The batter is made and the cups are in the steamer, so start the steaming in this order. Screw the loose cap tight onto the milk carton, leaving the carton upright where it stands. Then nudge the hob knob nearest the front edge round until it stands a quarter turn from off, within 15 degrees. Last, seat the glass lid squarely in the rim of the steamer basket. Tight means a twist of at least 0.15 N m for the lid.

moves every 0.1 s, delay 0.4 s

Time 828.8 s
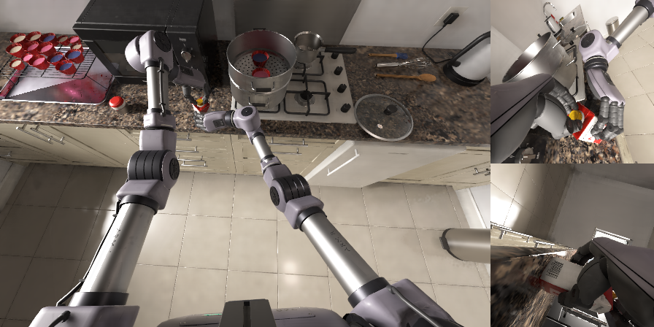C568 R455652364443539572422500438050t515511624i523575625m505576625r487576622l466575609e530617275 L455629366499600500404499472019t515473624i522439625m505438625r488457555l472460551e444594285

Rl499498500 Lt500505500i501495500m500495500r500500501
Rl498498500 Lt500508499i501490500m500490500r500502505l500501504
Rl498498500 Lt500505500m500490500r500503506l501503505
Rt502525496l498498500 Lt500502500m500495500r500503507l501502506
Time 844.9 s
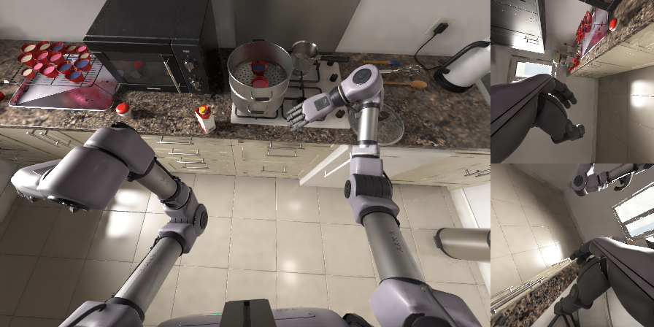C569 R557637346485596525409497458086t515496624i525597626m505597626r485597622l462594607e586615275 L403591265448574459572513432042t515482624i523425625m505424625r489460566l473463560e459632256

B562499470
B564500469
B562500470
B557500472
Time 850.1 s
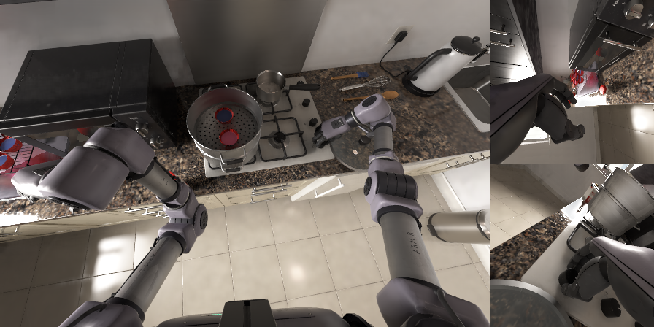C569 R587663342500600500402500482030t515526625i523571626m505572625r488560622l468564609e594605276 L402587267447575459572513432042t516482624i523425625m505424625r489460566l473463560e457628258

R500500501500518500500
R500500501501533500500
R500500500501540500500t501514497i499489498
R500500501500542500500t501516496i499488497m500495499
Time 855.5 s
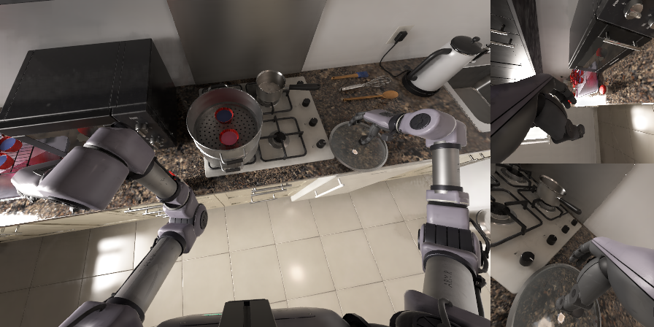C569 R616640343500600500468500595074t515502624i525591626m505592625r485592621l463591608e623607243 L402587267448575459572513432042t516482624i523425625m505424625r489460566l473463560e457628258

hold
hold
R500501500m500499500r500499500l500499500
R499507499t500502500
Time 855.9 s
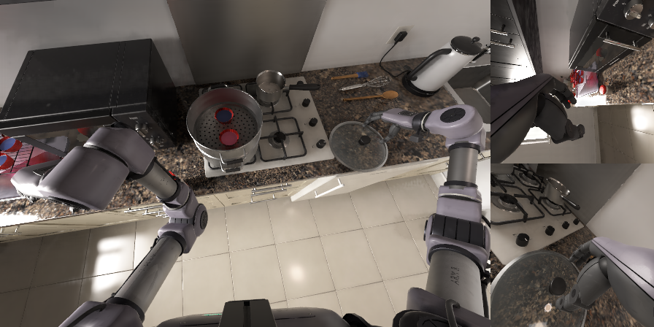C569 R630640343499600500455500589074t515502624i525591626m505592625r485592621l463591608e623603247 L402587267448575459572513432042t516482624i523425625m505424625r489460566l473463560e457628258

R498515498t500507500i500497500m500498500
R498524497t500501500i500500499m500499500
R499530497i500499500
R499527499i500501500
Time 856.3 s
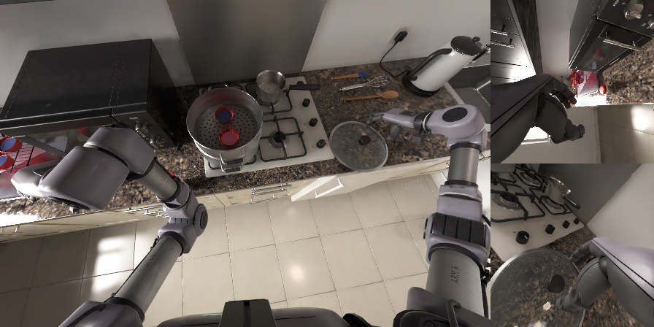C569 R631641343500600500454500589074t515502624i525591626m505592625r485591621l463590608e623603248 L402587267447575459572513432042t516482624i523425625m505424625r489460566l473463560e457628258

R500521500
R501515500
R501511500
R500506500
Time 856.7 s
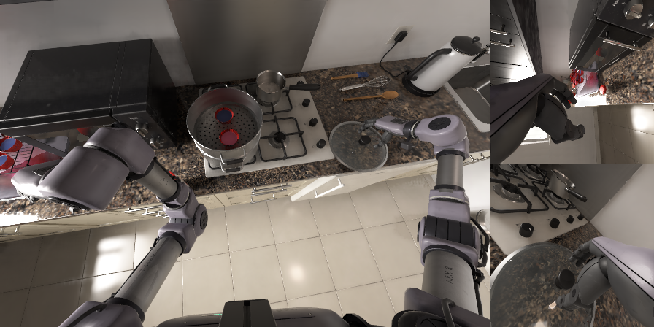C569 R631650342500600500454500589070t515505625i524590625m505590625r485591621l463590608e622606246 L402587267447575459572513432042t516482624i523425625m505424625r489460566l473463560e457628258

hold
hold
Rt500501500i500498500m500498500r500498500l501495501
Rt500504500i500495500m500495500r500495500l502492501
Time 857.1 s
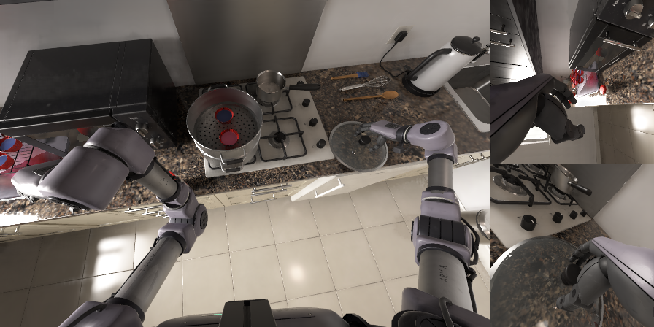C569 R631658342500600500454500589072t515504624i524590625m505590625r485591621l463590608e620608247 L402587267447575459572513432042t516482624i523425625m505424625r489460566l473463560e457628258

Rr500495500
Rt500504500i500495500m500495500r500495500l501495500
Rt500504500i500495500m500495500r500495500l501495500
Rt500504500i500495500m500495500r500495500l501495500
Rt500504500i500495500m500495500r500495500l501495500
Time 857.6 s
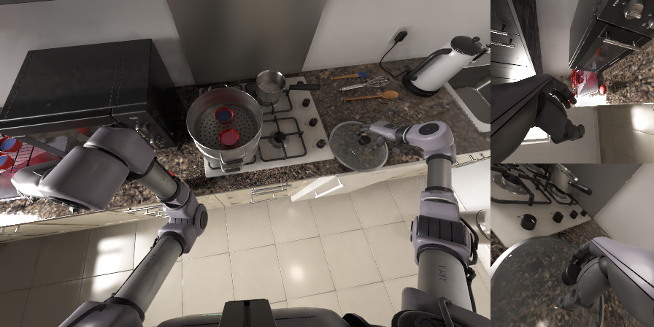C569 R631658342500600500454500589067t515506624i524587625m505587625r486588621l464584609e620609247 L402587267447575459572513432042t516482624i523425625m505424625r489460566l473463560e457628258

Rt500504500i500495500m500495500r500495500l501495500
Rt500504500i500495500m500495500r500495500l501495500
Rt500504500i500495500m500495500r500495500l501495500
Rt500504500i500495500m500495500r500495500l501495500
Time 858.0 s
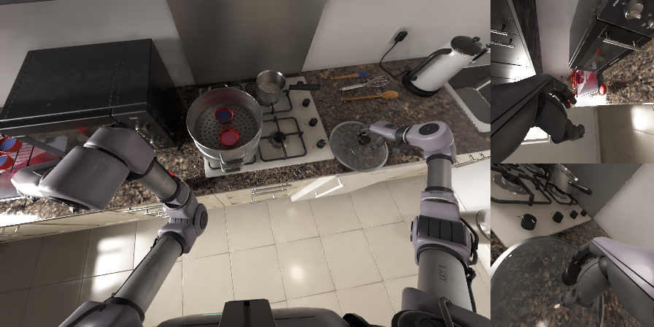C569 R631658342500600500454500589056t515510624i524581625m505582625r486582621l466578609e620609247 L402587267447575459572513432042t516482624i523425625m505424625r489460566l473463560e457628258

Rt500505500i500495500m500495500r500495500l501495500
Rt500505500i500495500m500495500r500495500l501495500
Rt500505500i500495500m500495500r500495500l501495500
Rt500505500i500495500m500495500r500495500l501495500
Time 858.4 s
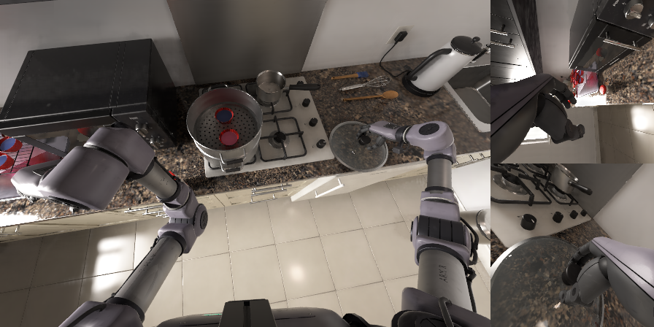C569 R631658342500600500454500589046t515515624i523575625m505575625r487576621l467572609e620609247 L402587267447575459572513432042t516482624i523425625m505424625r489460566l473463560e457628258

Rt500505500i500499500m500495500r500495500l501495500
Rt500505500m500500501r500495500l501495500
Rt500505500i500501500m500501500r500495500l501495500
Rt500505500r500495500l501495500
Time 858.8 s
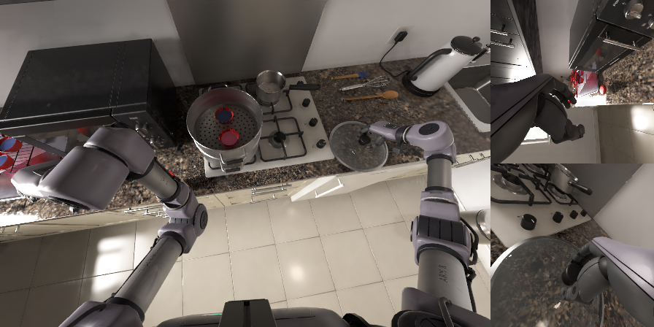C569 R631658342500600500454500589034t515520625i523570626m505569625r487570621l468565609e620609247 L402587267447575459572513432042t516482624i523425625m505424625r489460566l473463560e457628258

Rt500505500r500495500l501495500
Rt500505500r500495500l501495500
Rt500505498i500496499m500498499r500502500l499506500
Rt501514496i499491498m500496499l498508500
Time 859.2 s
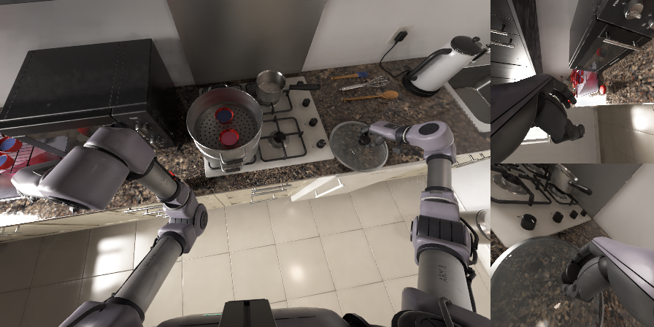C569 R631658342500600500454500589028t515526625i523570626m505568626r488564621l469559609e620609247 L402587267447575459572513432042t516482624i523425625m505424625r489460566l473463560e457628258

Rt502521493i499487497m500493498
Rt502522493m500492498
Rt502522492i499489497
Ri499489497m500491497r500499500
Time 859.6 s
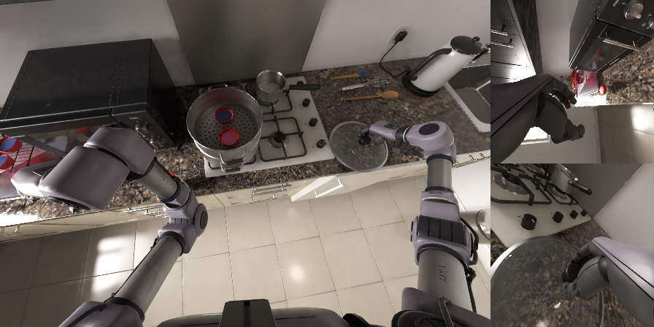C569 R631658341500600500454500589025t515529624i522569625m505569625r488561621l470558610e620609247 L402587267447575459572513432042t516482624i523425625m505424625r489460566l473463560e457628258

Rt502522492i499488497
Rm500490497
Rt503523492
Ri499488497
Rt503524491i499487497
R501498500
Rt503525490i499487496m500489496
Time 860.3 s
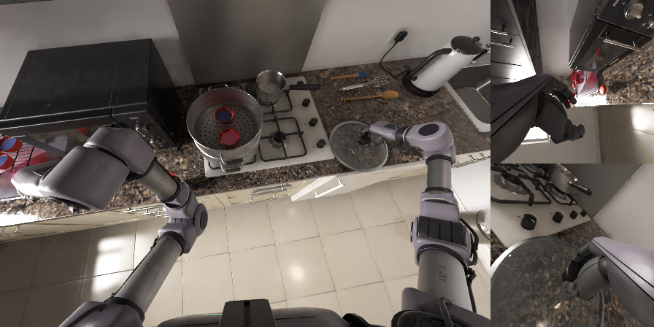C569 R631658342500600501454499589021t515532624i522567625m505569625r488562621l468564609e620609247 L402587267447575459572513432042t516482624i523425625m505424625r489460566l473463560e457628258

Ri499486496
hold
Rt503525490i499486496m500488496
R500497500t503526490i499485496
R500495500
R500492500
R500487500
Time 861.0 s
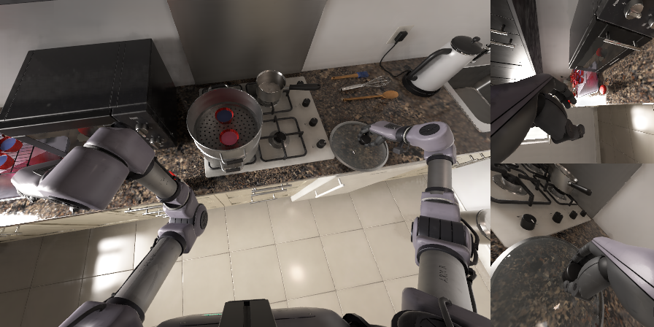C569 R631658342500600501454499589021t515533623i522567625m505569625r488562621l468564609e620609246 L402587267447575459572513432042t516482624i523425625m505424625r489460566l473463560e457628258

R499480500
R499473500501499499500
R498468500502498499500
R498465499502498499500
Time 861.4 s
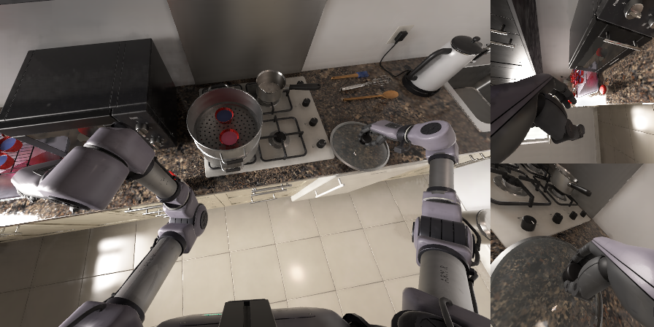C569 R631656341500600500454500589020t514533623i522568625m505569626r488562621l468564609e620608246 L402587267447574459572513432042t516482624i523425625m505424625r489460566l473463560e457628258

R494464499503497499500
R487462500504496499500
R479463501503496500500t505524490m500487495
R472465501502496500500
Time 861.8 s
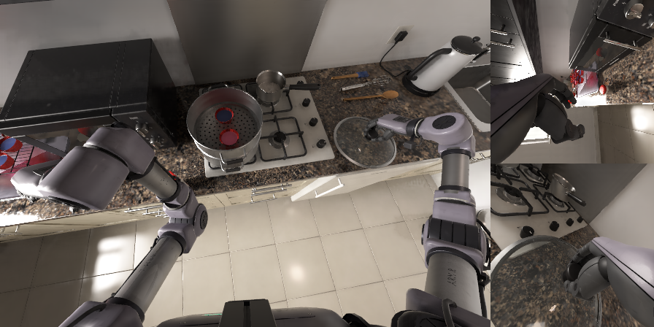C569 R630645341501600502453499588020t514533623i522568625m505569626r488562621l468564609e623605245 L402587267447574459572513432042t516482624i523425625m505424625r489460566l473463560e457628258

R465468500501495500500
R461472499501495500500
R457474500500495501500
R454472500500494501500
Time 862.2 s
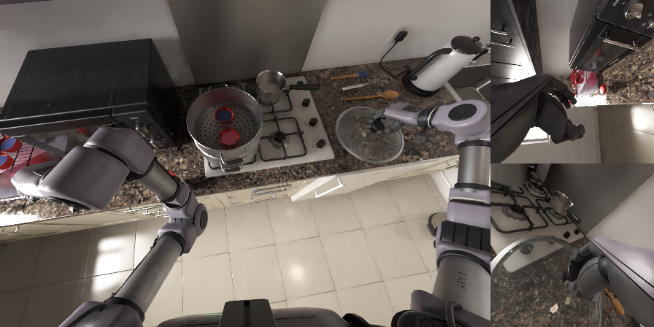C569 R623630341502600506448496585020t514533623i522568625m505569626r488562621l468564609e626601243 L402587267447574459572513432042t516482624i523425625m505424625r489460566l473463560e457628258

R454471501500494500500
R452471501500494500500
R453472501500494501500
R454473500500495501500
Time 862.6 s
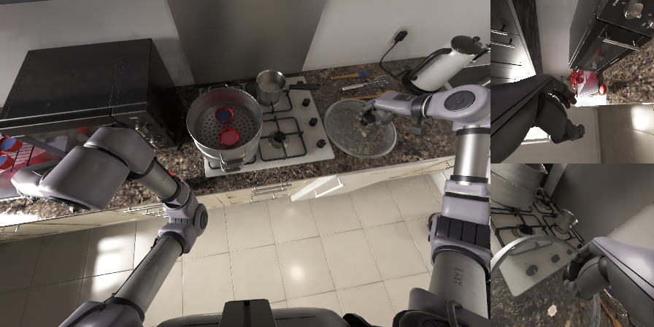C569 R605618341502600507441495581019t515534623i522568625m505569626r488562621l468564609e625602246 L402587267447574459572513432042t516482624i523425625m505424625r489460566l473463560e457628258

R456475500500495500500
R454475500500494500500t503523491
R452476500500494500500
R453479499500494500500
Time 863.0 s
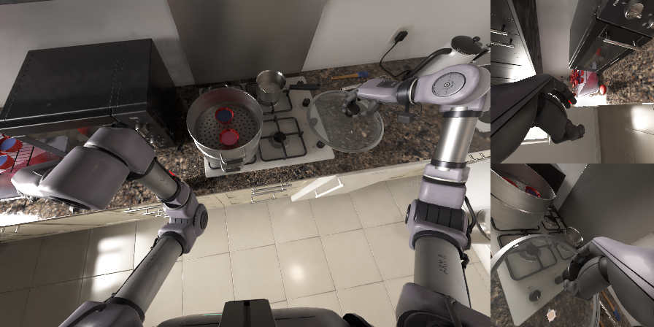C569 R587608341501600507435495576019t515534623i522568625m505569626r488562621l468564609e616604257 L402587267447574459572513432042t516482624i523425625m505424625r489460566l473463560e458628258

R453484499500494501500
R451490499500493501500
R447494500501492501500
R447497501501492500500
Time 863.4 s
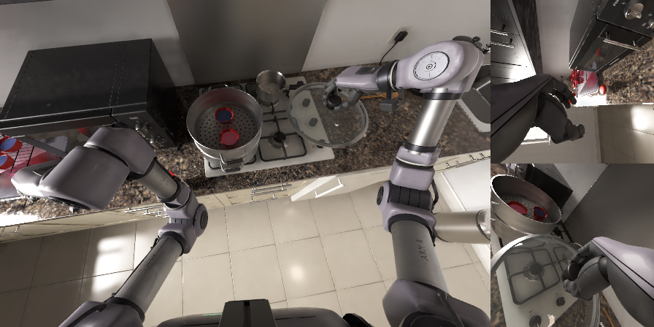C569 R564597340501600507429496570019t515534623i522568625m505569626r488562621l468564609e602606269 L402587267447574459572513432042t516482624i523425625m505424625r489460566l473463560e458628258

R448498501500493500500
R449497500500493501500
R449497499500492501500
R449498499500492500500
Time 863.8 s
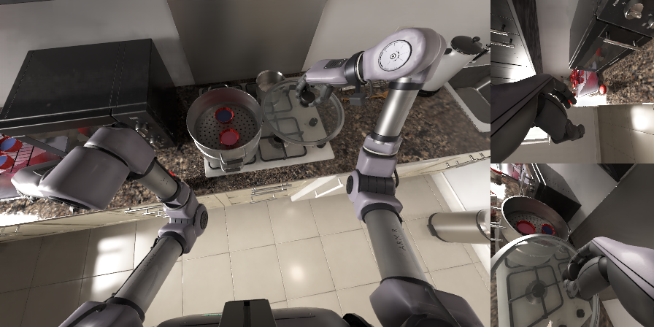C569 R543593340500600508422495562019t515534623i522568625m505569626r488562621l468564609e584608278 L402587267447574459572513432042t516482624i523425625m505424625r489460566l473463560e458628258

R447498500500493500500
R448499500501493501500t502522492i499484495m500487494
R453499500501493501500
R459500500500495500500
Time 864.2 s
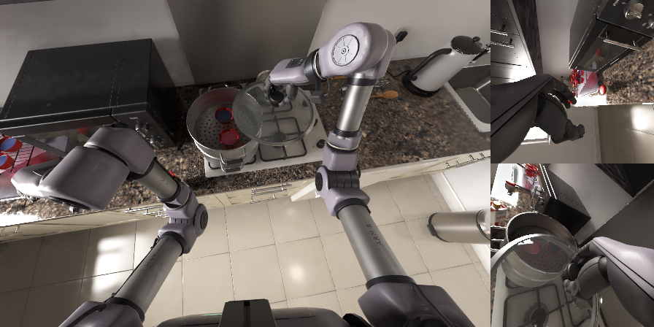C569 R520593340499600507415495553019t515534623i522568625m505569626r488562621l468564609e563609283 L402587267447574459572513432042t516482624i523425625m505424625r489460566l473463560e458628258

R463501501500496500500
R466502501501496501500
R472501500501497501500
R479500500500498500500
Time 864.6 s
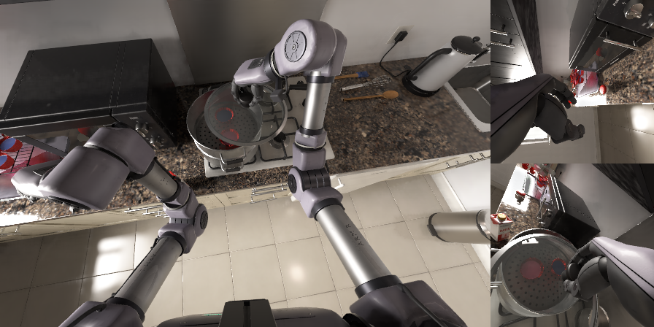C569 R499594340498600507410495544019t515533623i522567625m505569625r488562621l468564609e543608282 L402587267447574459572513432042t516482624i523425625m505424625r489460566l473463560e458628258

R486500500500499500500
R491499500
R495499500500499501500
hold
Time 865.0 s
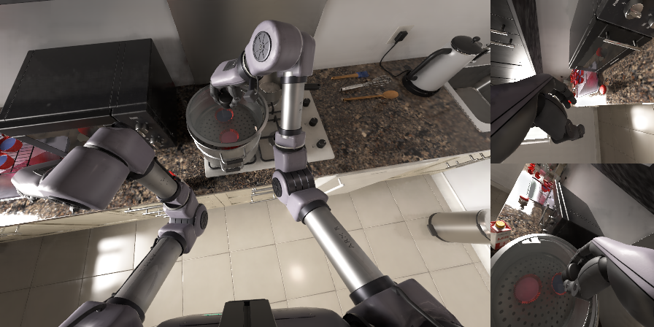C569 R485595340498600507408495539019t515533623i522567625m505568625r488562621l468564609e532606280 L402587267447574459572513432042t516482624i523425625m505424625r489460566l473463560e457628258

hold
hold
hold
hold
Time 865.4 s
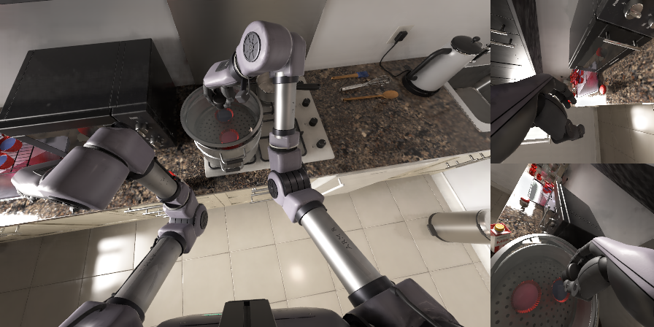C569 R481595340497600507408495538019t515533623i522567625m505568625r488562621l468564609e528605280 L402587267447574459572513432042t516482624i523425625m505424625r489460566l473463560e457628258

R500499500
hold
R500499501i499485496m500486493
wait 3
R500499501501500499500
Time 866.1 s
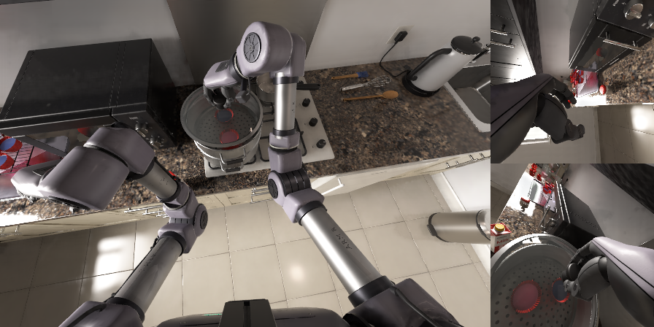C569 R482596340497600507408495538019t515533623i522567625m505568625r488562621l468564609e528606280 L402587267447575459572513432042t516482624i523425625m505424625r489460566l473463560e457628258

R501500502502500499500
R501501502502500499500
R501502502502500498500
R500502502
R500503501
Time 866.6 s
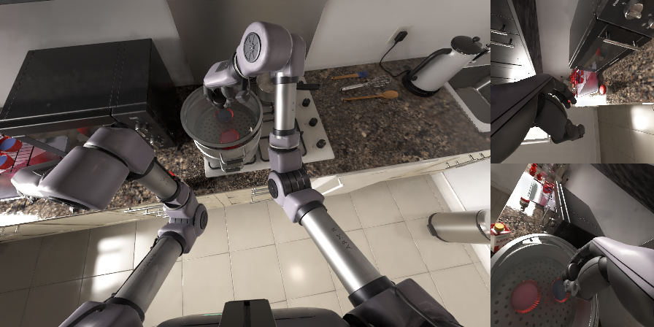C569 R482596340498600508408495538019t515533623i522567625m505569625r488562621l468564609e528605280 L402587267447575459572513432042t516482624i523425625m505424625r489460566l473463560e457628258

R500503500
R500503500
R500503500
R500504500
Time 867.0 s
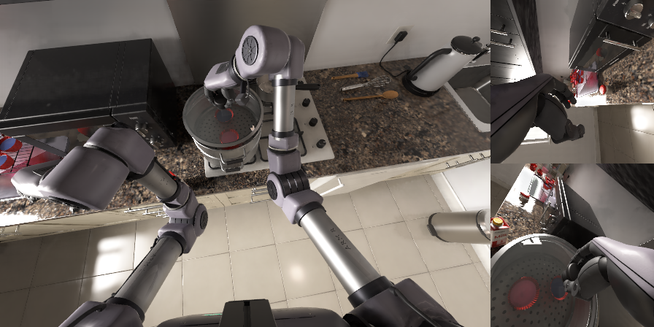C569 R482597341500599510407496538019t515533623i522567625m505569625r488562621l468564609e528606279 L402587267447574459572513432042t516482624i523425625m505424625r489460566l473463560e457628258

R500504500t503521493m500485493
R500503500
R500503501
R500503501
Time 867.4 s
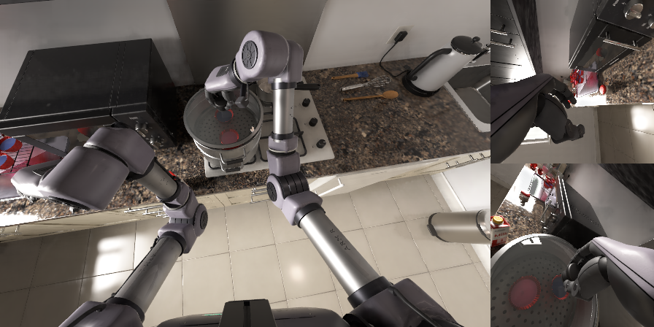C569 R482600341500599510407496538019t515533623i522567625m505569625r488562621l468564609e528608278 L402587267447575459572513432042t516482624i523425625m505424625r489460566l473463560e457628258

R500503500
R501503500
R501503500
hold
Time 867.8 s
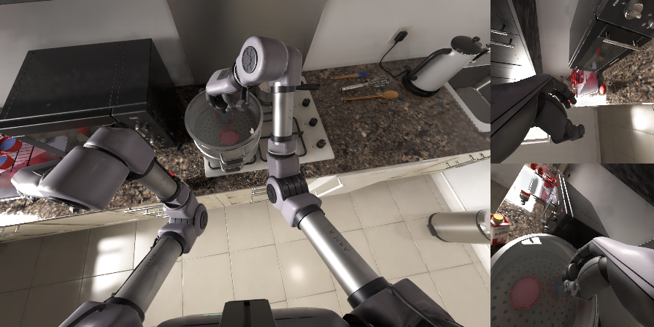C569 R482602341500599510407496538019t515533623i522567625m505568625r488562621l468564609e528609277 L402587267447575459572513432042t516482624i523425625m505424625r489460566l473463560e457628258

R500498500500500500500
hold
hold
hold
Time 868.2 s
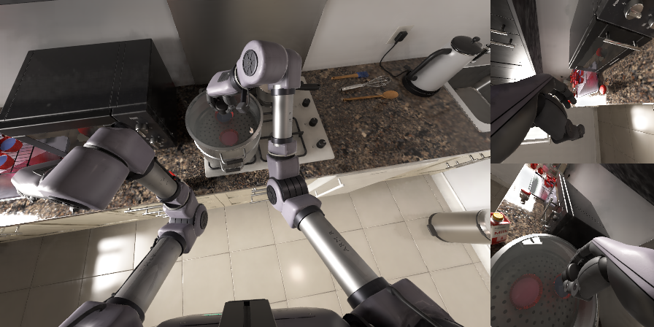C569 R483610338500599511407496537020t515533623i522566625m505568625r488562621l468564609e529617274 L402594265448575459572513432042t516482624i523425625m505424625r489460566l473463560e458635256

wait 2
R500499500
R500500500
R500501500
R500503500
hold
R500498500
hold
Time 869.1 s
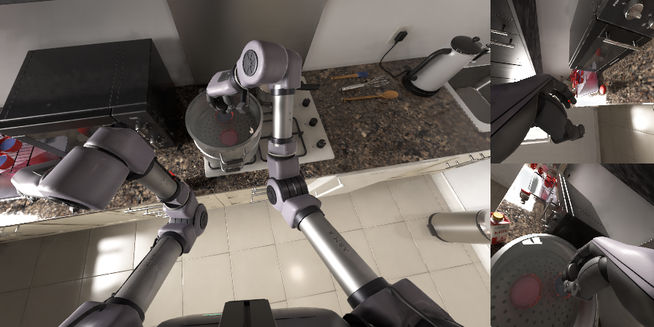C569 R482603341500599511407495537020t515532623i522566625m505568625r488562621l468564609e528610276 L402587267447575459572513432042t516482624i523425625m505424625r489460566l473463560e457628258

hold
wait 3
R500500501t501513496i500492498m500492496
Rt500501500i500499500m500499500
R500500500t500499500i500501500m500501500r500501500l500501500
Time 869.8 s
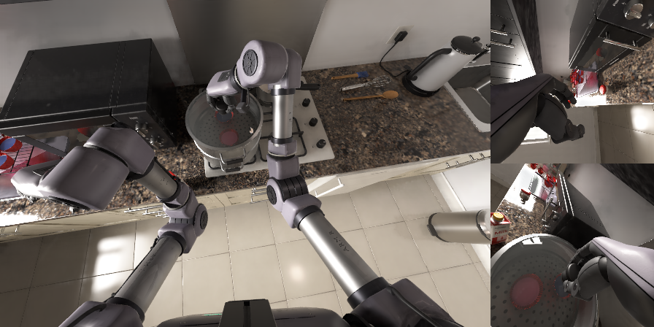C569 R482603341500599511407495538020t515532623i522566625m505568625r488562621l468564609e528610276 L402587267447575459572513432042t516482624i523425625m505424625r489460566l473463560e457628258

Rt500499500
Rt500499500m500502500r500502500l500502500
Ri500500499r500502500
Rt500496500i500504500m500505500r500505500l499505500
Rt500487500i501509500m500508500r499510500l498509500
Rt501480500i501514500m500511500r499514500l497514500
Rt500482500i501513500m500512500r499515500l497515500
Rt500488500i501510500m500510500r499513500l498512500
Rt500495501i500504501m500505501
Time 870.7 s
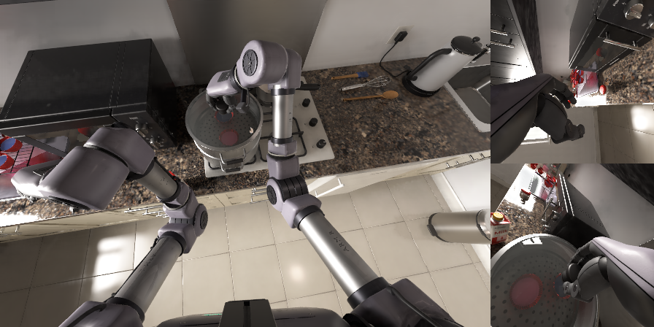C569 R482603341500599511407496538025t515530623i523570625m505571625r488565622l468566610e528610276 L402587267447575459572513432042t516482624i523425625m505424625r489460566l473463560e457628258

Rm500501501
hold
R500498500
R501495500
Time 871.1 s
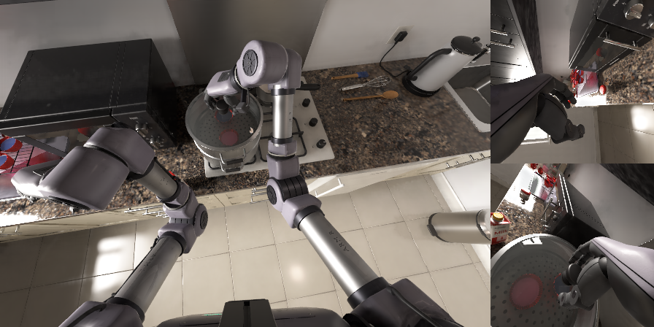C569 R482603341500599511407496538062t515509624i524586625m505586625r486584622l464585610e528610276 L402587267447575459572513432042t516482624i523425625m505424625r489460566l473463560e457628258

R500491500
R499485500
R502480500500501500500
R508477502499503500500
R517479504498504500500
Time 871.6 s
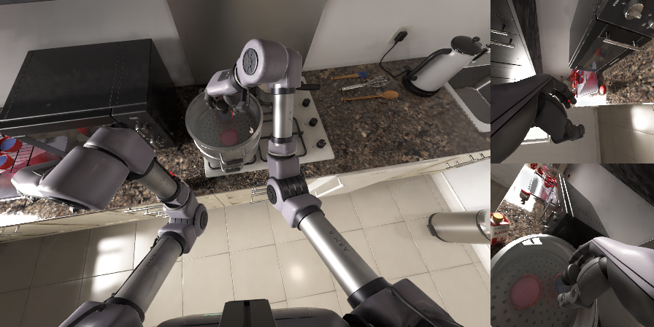C569 R482602341500599511407496538063t515508625i524586626m505586626r486586622l464586610e528610277 L402587267447575459572513432042t516482624i523425625m505424625r489460566l473463560e457628258

R526483506497506500500
R534487507496509500500
R542489507495511500500
R542492506495511501500
